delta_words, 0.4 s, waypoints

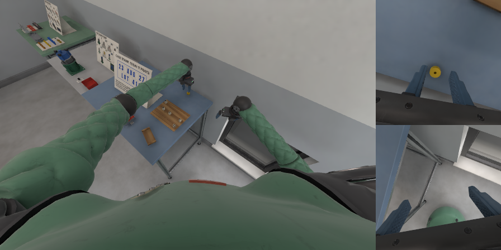R 253 691 479, -11 96 27, 99 14 -8, 110. L -13 725 789, 0 100 -1, -84 1 54, 42. Base. Camera 797, 0 85 52, 100 0 0

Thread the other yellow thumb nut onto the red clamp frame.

R right 0 L right 18 down 16 away 17 tipaway 1 ccw 2 B500500500
